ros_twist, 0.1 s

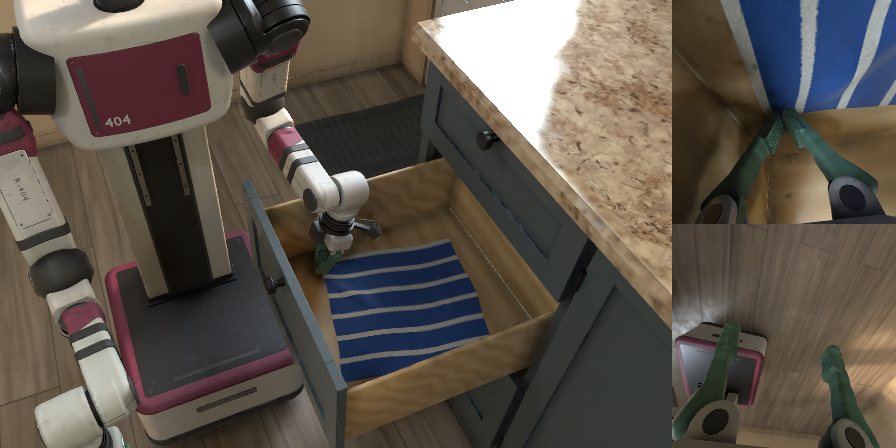R 466 -212 534, 0 0 -100, 0 -100 0, 100. L 145 257 455, -1 -25 -97, 100 -4 0, 1. Camera 913 -46 1506, -61 27 -74, 39 92 1

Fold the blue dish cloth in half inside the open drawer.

right_twist: {linear: {x: 0.000, y: 0.000, z: 0.000}, angular: {x: 0.00, y: 0.00, z: 0.00}}
right_gripper: {position: 0.100}
left_twist: {linear: {x: 0.065, y: -0.013, z: 0.080}, angular: {x: -0.17, y: 0.00, z: -0.37}}
left_gripper: {position: 0.004}
